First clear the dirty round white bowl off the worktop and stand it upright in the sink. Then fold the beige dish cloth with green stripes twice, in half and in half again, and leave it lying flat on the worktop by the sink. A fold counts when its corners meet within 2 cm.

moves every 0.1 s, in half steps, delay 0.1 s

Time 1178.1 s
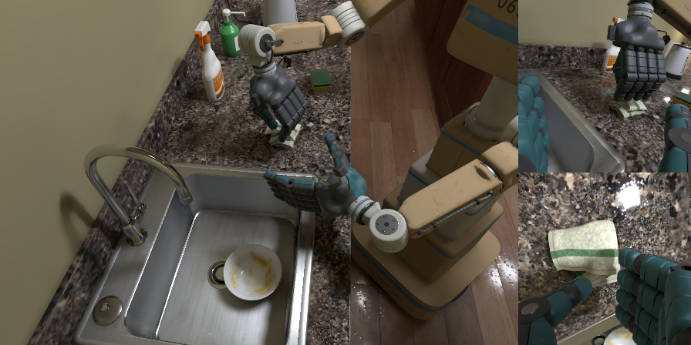C551 R501675441519598491580479444033t500469680i543528683m514528683r486528683l457528683e555629494 L515666391443511581578477558156t500597680i543407683m514407683r486407683l457407683e624623364

R500492503499532501500t500498500i500502500m500502500r500502500l500502500
R497492506500532503500t500498500
R498492509500532503500t500498500i500502500m500502500r500502500l500502500
R496492507500532503500t500498500i500502500m500502500r500502500l500502500
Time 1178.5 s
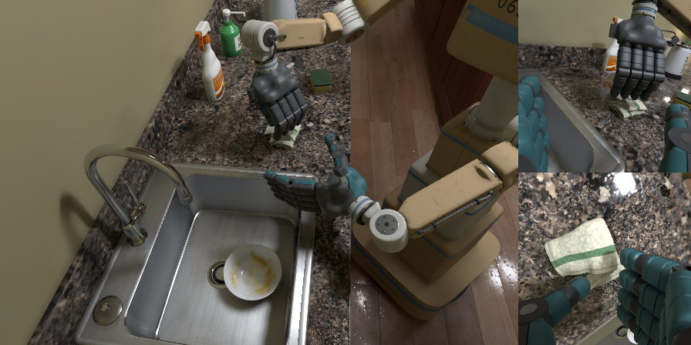C551 R500675442514598487565481426037t500467680i543530683m514530683r486530683l457530683e556629498 L515666391443511581578477558156t500597680i543407683m514407683r486407683l457407683e624622364

R495494509500532503500t500498500i500503500m500503500r500503500l500503500
R495496509500532503500t500498500i500502500m500502500r500502500l500502500
R495494509500532503500t500497500i500502500m500502500r500502500l500502500
R493492507500532503500
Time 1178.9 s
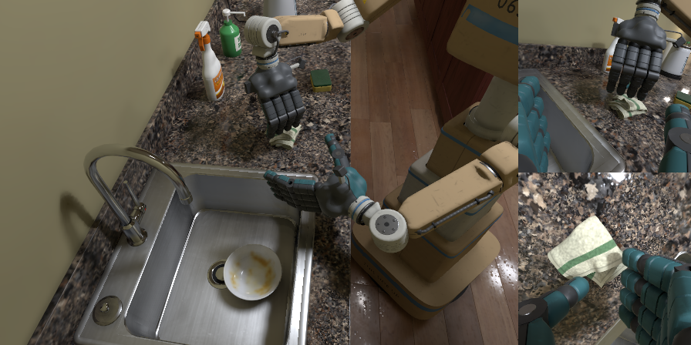C551 R498674444509598484545482412042t500465680i543533683m514533683r486533683l457533683e558629503 L515666391443511581578477558156t500597680i543407683m514407683r486407683l457407683e624622364

R492494509500532503500t500497500i500502500m500502500r500502500l500502500
R492496509500532503500t500498500
R492496509500530503500t500498500i500502500m500502500r500502500l500502500
R492496509500528503500
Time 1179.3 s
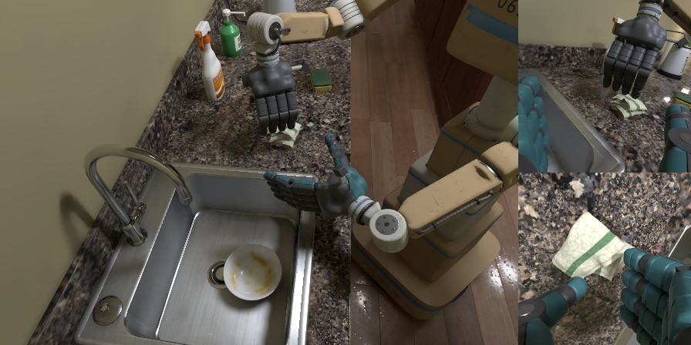C551 R496674446503598483522483404046t500463680i543534684m514534684r486534684l457534684e558629506 L515666391443511581578477558156t500597680i543407683m514407683r486407683l457407683e624622364

R493496510500524503500
R495494509500518503500
R497494506501512501500
R501496501500506500500
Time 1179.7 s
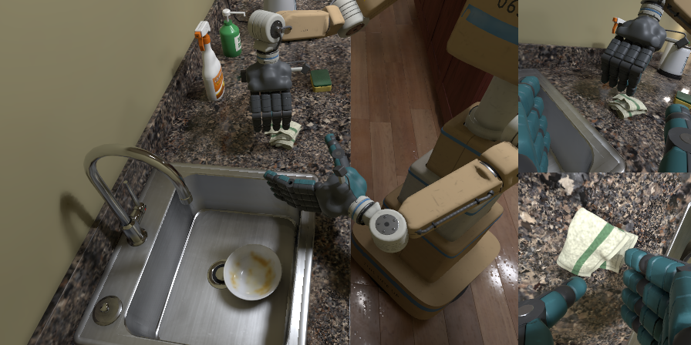C551 R494673448498599483506483402048t500462680i543535684m514535684r486535684l457535684e559629508 L515666391443511581578477558156t500597680i543407683m514407683r486407683l457407683e624622364

hold
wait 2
R503498500
R501500499501498499500
R501504496503496497500t500503500i500499500m500499500r500499500l500499500
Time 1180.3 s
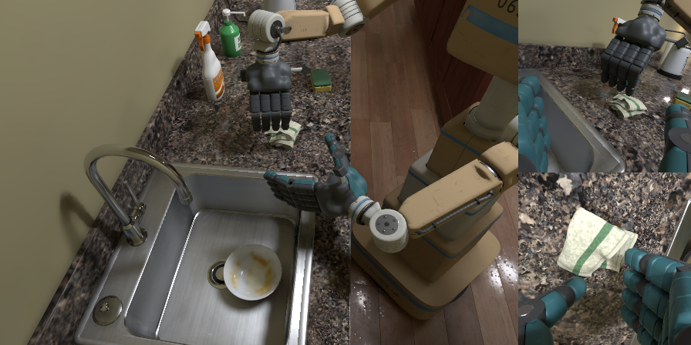C551 R494674448498599483505483402048t500462680i543535684m514535684r486535684l457535684e559629509 L515666391443511581578477558156t500597680i543407683m514407683r486407683l457407683e624622364

R500504494504496498500t500502500i500498500m500498500r500498500l500498500
R500508494506494497500i500499500m500499500r500499500l500499500
R500508494506494497500t500505499i500498500m500498500r500498500l500498500
R498510493504494496500t500504500i500496500m500496500r500496500l500496500
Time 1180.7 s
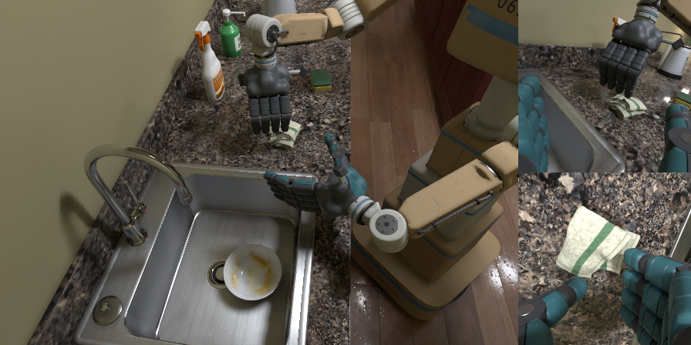C551 R493676447501599486508486401045t500463680i543534684m514534684r486534684l457534684e558629504 L515666391442511581578477558156t500597680i543407683m514407683r486407683l457407683e624622364

R500510494506492497500t500502500i500499500m500499500r500499500l500499500
R500508494506494497500t500501500i500498500m500498500r500498500l500498500
R501506496506496497500
R500504497503496497500t500503500i500498500m500498500r500498500l500498500
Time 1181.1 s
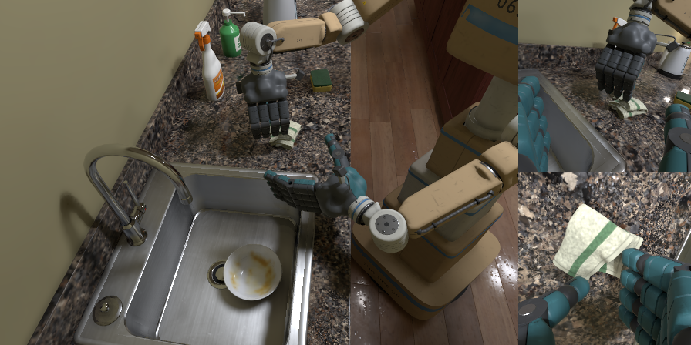C551 R492679446505599490512489401040t500466680i543532684m514532684r486532684l457532684e557629499 L515666391442511581578477558156t500597680i543407683m514407683r486407683l457407683e624623364

R500502497t500502500i500498500m500498500r500498500l500498500
R503500500500498500500t500501500i500499500m500499500r500499500l500499500
Rt500504500i500498500m500498500r500498500l500498500
Rt500501500i500499500m500499500r500499500l500499500
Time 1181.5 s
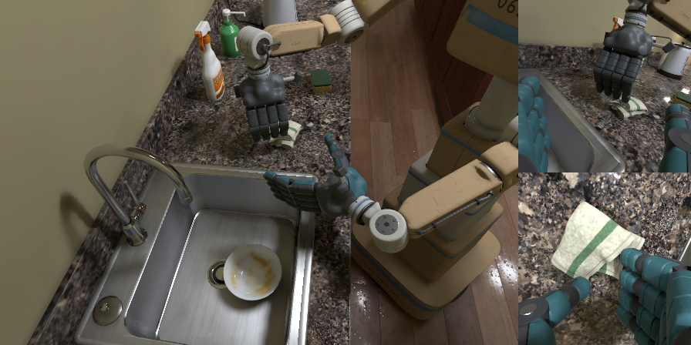C551 R492680445507599491514490402037t500467680i543530683m514530683r486530683l457530683e556629497 L515666391443511581578477558156t500597680i543407683m514407683r486407683l457407683e624623364

Rt500503500i500499500m500499500r500499500l500499500
Rt500501500
Rt500500501i500499500m500499500r500499500l500499500
R501496499t500499500
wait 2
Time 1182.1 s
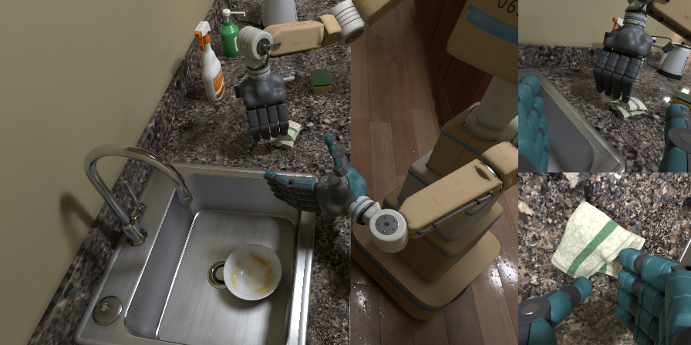C551 R491680445507599491514490402034t500469680i543528683m514528683r486528683l457528683e556628497 L515666391443511581578477558156t500597680i543407683m514407683r486407683l457407683e624623364

R503496500
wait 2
R503498500
hold
R503500497
R500502497501500499500
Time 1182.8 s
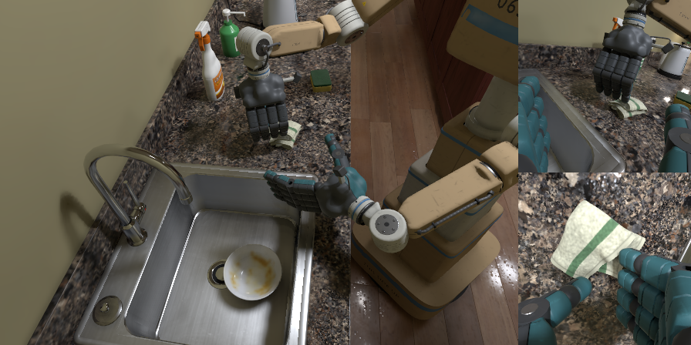C551 R491681445507599491514490402034t500469680i543528683m514528683r486528683l457528683e556629496 L515666391443511581578477558156t500597680i543407683m514407683r486407683l457407683e624623364

R501504499
R501504499500500497500
R503506500
R506506500
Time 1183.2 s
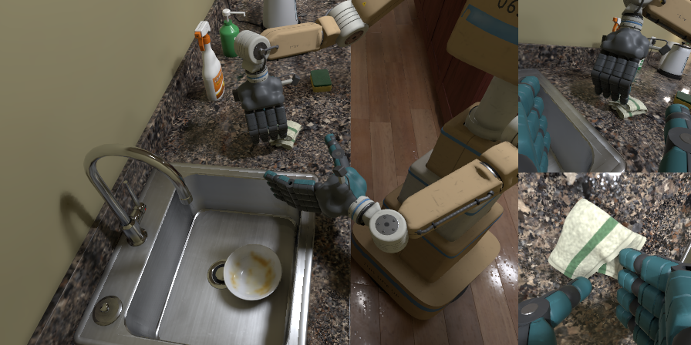C551 R491683444509599491514490402034t500469680i543528683m514528683r486528683l457528683e555628495 L515666391443511581578477558156t500597680i543407683m514407683r486407683l457407683e624623364

R507506501
R504506501
R503504500
R503504500
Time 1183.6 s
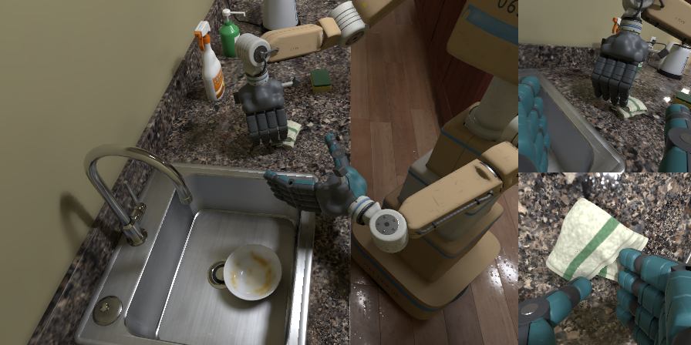C551 R491685445509599491514490402034t500469680i543528683m514528683r486528683l457528683e556629495 L515666391443511581578477558156t500597680i543407683m514407683r486407683l457407683e624623364

R503504500
R503506500
R503504500
R504504498
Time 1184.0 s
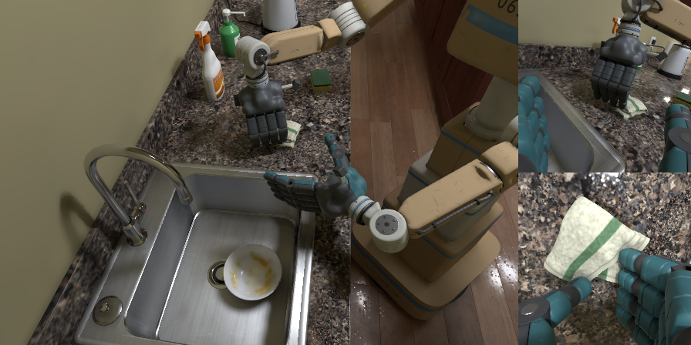C551 R491687444509599491514490402034t500469680i543528683m514528683r486528683l457528683e556629494 L515666391443511581578477558156t500597680i543407683m514407683r486407683l457407683e624623364

R504504498
R503504500
R503496500
hold
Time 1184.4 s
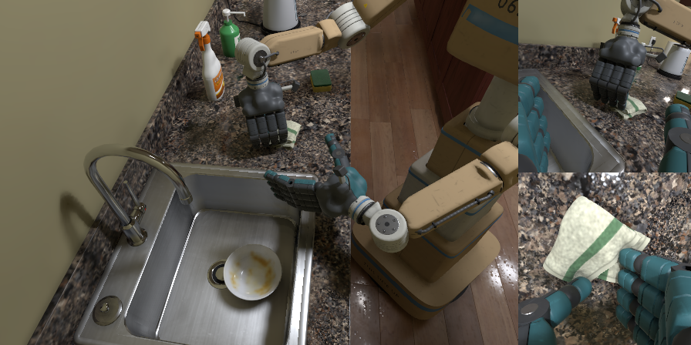C551 R491687444509599491514490402033t500469680i543528683m514528683r486528683l457528683e556629494 L515665391443511581578477558156t500597680i543407683m514407683r486407683l457407683e624622364

hold
R506498500t500499501
hold
hold
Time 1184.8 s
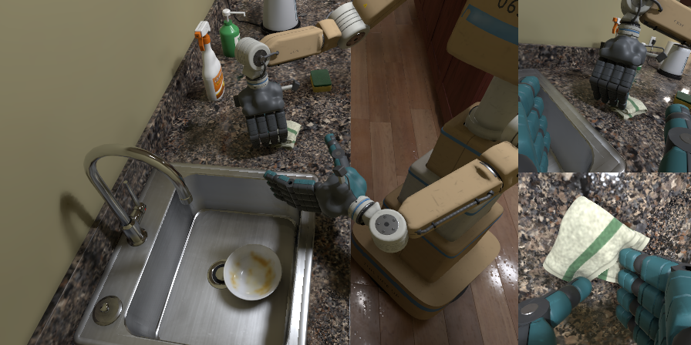C551 R491687444509599491514490402034t500469680i543528683m514528683r486528683l457528683e556629494 L515666391443511581578477558156t500597680i543407683m514407683r486407683l457407683e624622364

R504500501500500497500
R504502501498500496500
hold
Rt500502500i500498500m500498500r500498500l500498500
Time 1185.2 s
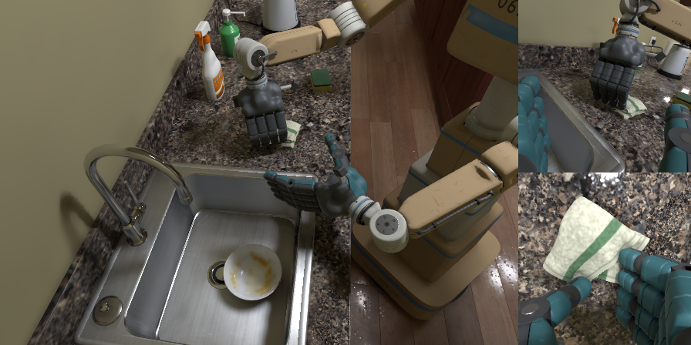C551 R491687444511599491514489402034t500469681i543528683m514528683r486528683l457528683e555628493 L515666391443511581578477558156t500597680i543407683m514407683r486407683l457407683e624622364

R506500500497500500500t500503499i500499500m500499500r500499500l500499500 L509492502
R506502497t500506499i500498500m500498500r500498500l500498500
R506500497497500500500t500507498
R507498495i500498500m500498500r500498500l500498500
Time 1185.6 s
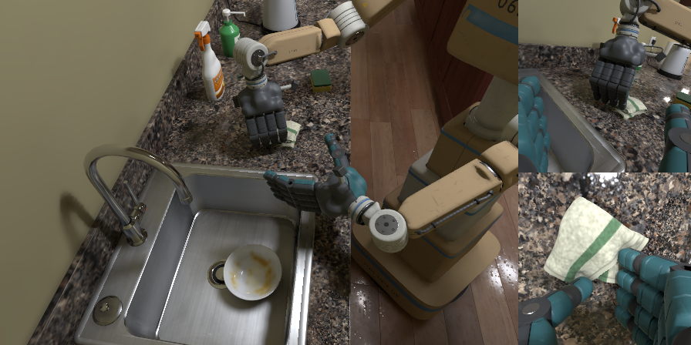C551 R491687444511599490514488402029t500472680i543527683m514527683r486527683l457527683e555628494 L515666391443511581578477558156t500597680i543407683m514407683r486407683l457407683e624622364

R507500495497500500500t500505499i500498500m500498500r500498500l500498500
R506498497496500499500i500498500m500498500r500498500l500498500
R506498497i500498500m500498500r500498500l500498500
R506498497496502502500t500503500
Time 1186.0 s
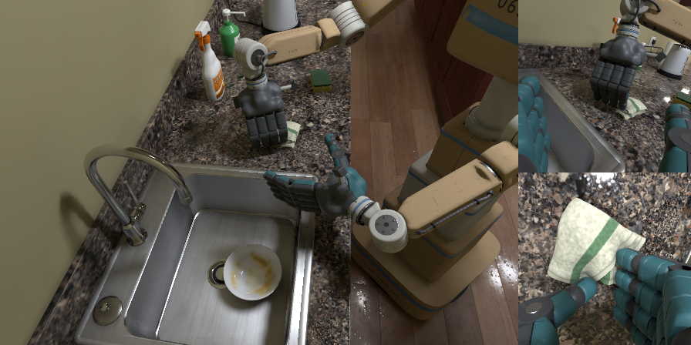C551 R491688443512598487514486402022t500477679i543524683m514524683r486524683l457524683e555629494 L515666391443511581578477558156t500597680i543407683m514407683r486407683l457407683e624622364

Ri500498500m500498500r500498500l500498500
hold
Rt500502500i500498500m500498500r500498500l500498500
Rt500502500
Ri500498500m500498500r500498500l500498500
Rt500502500
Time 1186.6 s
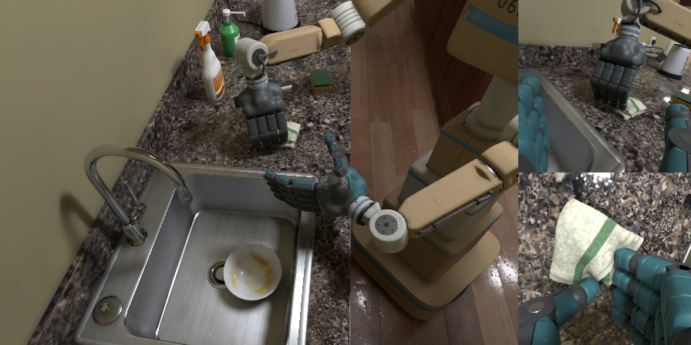C551 R492688443512598486513484402015t500480678i543521683m514521683r486521683l457521683e556629495 L515666391443511581578477558156t500597680i543407683m514407683r486407683l457407683e624622364

hold
R504494501t500500501
R503488500
R503484500t500499501
R503482500
R503480500t500499500
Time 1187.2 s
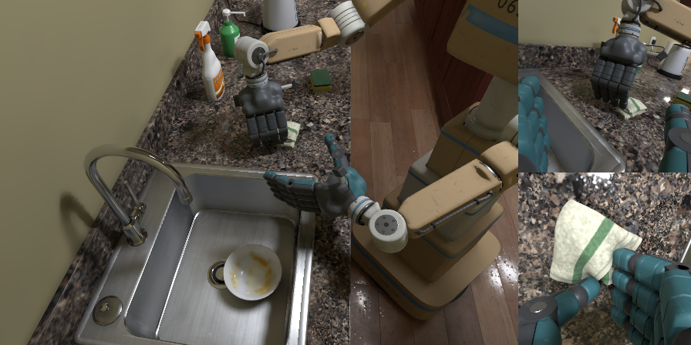C551 R492686443511598486513484402015t500480679i543521683m514521683r486521683l457521683e556629495 L515666391443511581578477558156t500597680i543407683m514407683r486407683l457407683e624622364

R503476497
R503474494t500498500
R503474494
R503476497500502500500t500498501i500501501m500501501r500501501l500501501
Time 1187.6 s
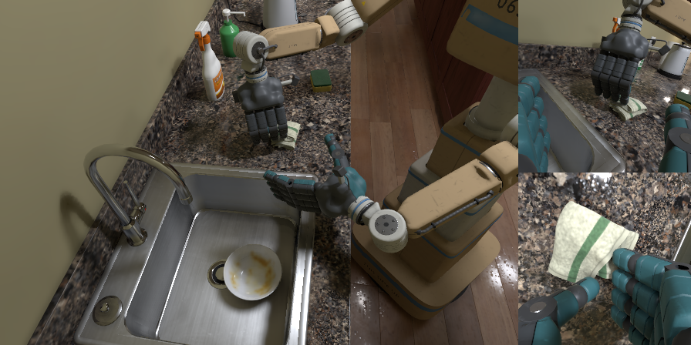C551 R491682442511598486513484402016t500479679i543520683m514520683r486520683l457520683e555628495 L515666391443511581578477558156t500597680i543407683m514407683r486407683l457407683e624622364

R504476501499506504500t500496501i500502501m500502501r500502501l500502501
R506476505497510506500t500491500i500507500m500507500r500507500l500507500
R507476510496514507500t500496501i500502500m500502500r500502500l500502500
R506476508496516510500t500492500i500506500m500506500r500506500l500506500
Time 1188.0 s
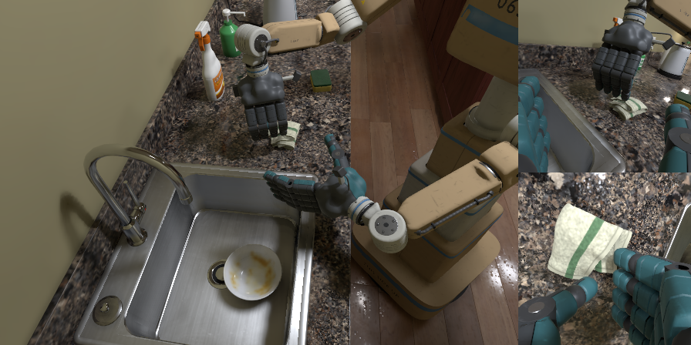C551 R492678442508598485510484402021t500476680i543523684m514523684r486523684l457523684e555628498 L515666391443511581578477558156t500597680i543407683m514407683r486407683l457407683e624622364

R507478510496514510500t500497500i500502500m500502500r500502500l500502500
R509482511496512507500t500492500i500507500m500507500r500507500l500507500
R510484512496512507500t500497500i500502500m500502500r500502500l500502500
R510488509497510506500t500493500i500506500m500506500r500506500l500506500
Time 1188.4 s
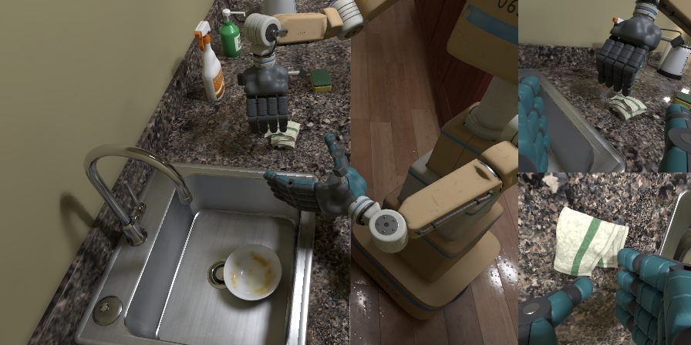C551 R492674444499598481500481402032t500470680i543528684m514528684r486528684l457528684e558629505 L515666391443511581578477558156t500597680i543407683m514407683r486407683l457407683e624622364

R507488507499506504500t500491500i500508500m500508500r500508500l500508500
hold
hold
hold
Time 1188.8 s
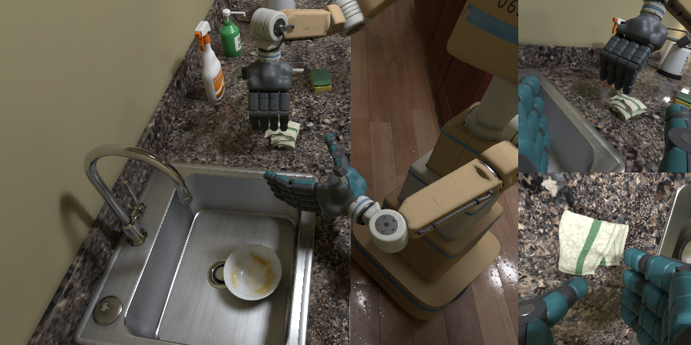C551 R493672446495598480496480402049t500461680i543537684m514537684r486537684l457537684e559629509 L515666391443511581578477558156t500597680i543407683m514407683r486407683l457407683e624622364

hold
R503496503500496500500
R502496504499490499500t500501500i500499500m500499500r500499500l500499500
R502496507499482499500
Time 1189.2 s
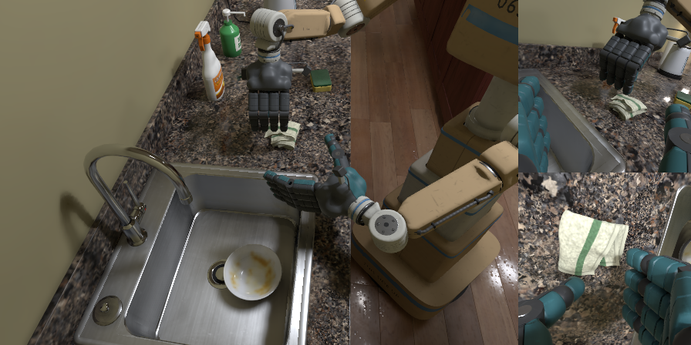C551 R493672446496598480498480402052t500459680i543538684m514538684r486538684l457538684e559629510 L515666391443511581578477558156t500597680i543407683m514407683r486407683l457407683e624622364

R500496508499476499500t500502500i500497500m500497500r500497500l500497500
R499496510499472499500t500503500i500498500m500498500r500498500l500498500
R499496510499470499500t500502500i500498500m500498500r500498500l500498500
R500496508499468499500t500502500
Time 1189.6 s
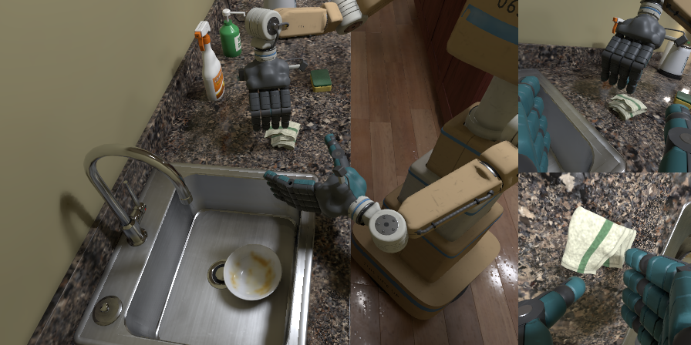C551 R493672448501598479516479404049t500461680i543535684m514535684r486535684l457535684e557626510 L515666391443511581578477558156t500597680i543407683m514407683r486407683l457407683e624622364

R500496508498468496500t500505499i500497499m500497499r500497499l500497499
R499496510498468496500t500501500i500499500m500499500r500499500l500499500
R500496508499466499500t500503500i500498500m500498500r500498500l500498500
R500498508499466499500
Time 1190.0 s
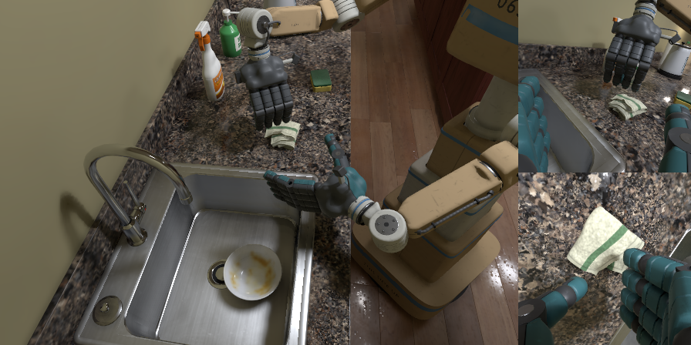C551 R492672450509597478539476411045t500463680i543534683m514534683r486534683l457534683e554624509 L515666391443511581578477558156t500597680i543407683m514407683r486407683l457407683e624622364

R500498506499468499500t500502500
R502496504499468499500t500505499i500498500m500498500r500498500l500498500
R503498506500468497500t500500501i500499500m500499500r500499500l500499500
R502496504499468499500t500502500i500499500m500499500r500499500l500499500
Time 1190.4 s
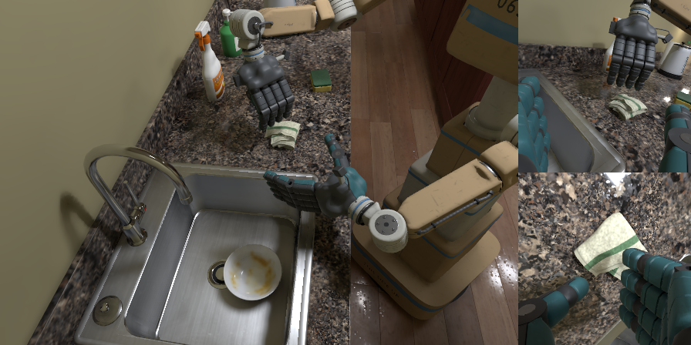C551 R492673451515597480558475422041t500465680i543532683m514532683r486532683l457532683e553623507 L515666391443511581578477558156t500597680i543407683m514407683r486407683l457407683e624622364

R502498504497468497500i500498500m500498500r500498500l500498500
R499498504497468497500i500499500m500499500r500499500l500499500
R499498504499468499500t500504499i500498500m500498500r500498500l500498500
R503500503500468497500t500504500i500496500m500496500r500496500l500496500
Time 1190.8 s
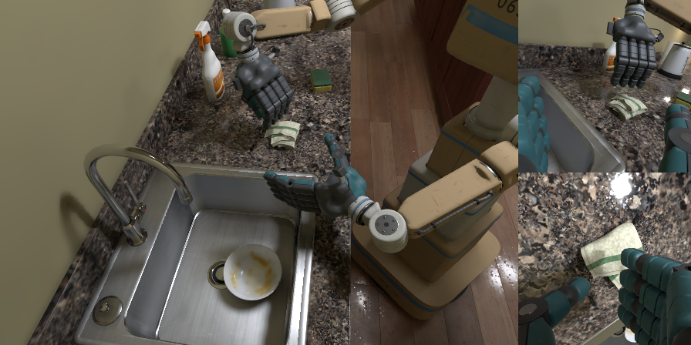C551 R491673452522596483574472440038t500466680i543531683m514531683r486531683l457531683e550621503 L515666391442511581578477558156t500597680i543407683m514407683r486407683l457407683e624622364

R503500503500468497500t500502500i500499500m500499500r500499500l500499500
R503500503499468499500i500499500m500499500r500499500l500499500
R503500503499468499500
R503502500499468499500t500502500i500499500m500499500r500499500l500499500
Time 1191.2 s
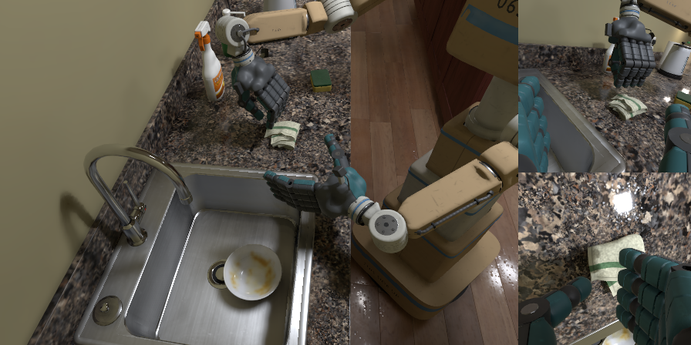C551 R491674453528595488587469460034t500469680i543529683m514529683r486529683l457529683e547619498 L515666391442511581578477558156t500597680i543407683m514407683r486407683l457407683e624622364

R503502500499468499500i500498500m500498500r500498500l500498500
R504508498500476500500t500504500i500495500m500495500r500495500l500495500
R503512497500486500500t500502500i500499500m500499500r500499500l500499500
R504518498500494500500i500499500m500499500r500499500l500499500
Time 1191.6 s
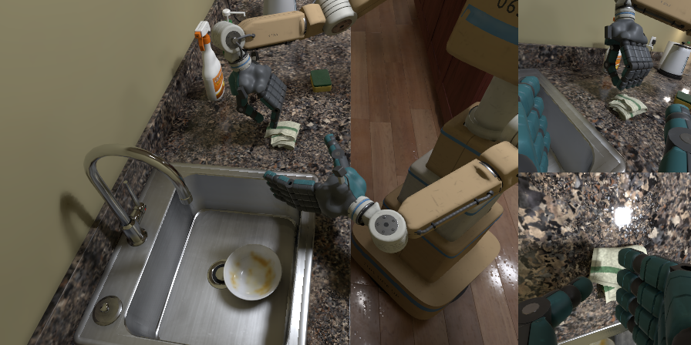C551 R491677453532595494593467482029t500471680i543526683m514526683r486526683l457526683e546617492 L515666391442511581578477558156t500597680i543407683m514407683r486407683l457407683e624622364

R504518498
R504510501t500503500i500498500m500498500r500498500l500498500
Rt500500501i500500501m500500501r500500501l500500501
Rt500503500i500499500m500499500r500499500l500499500
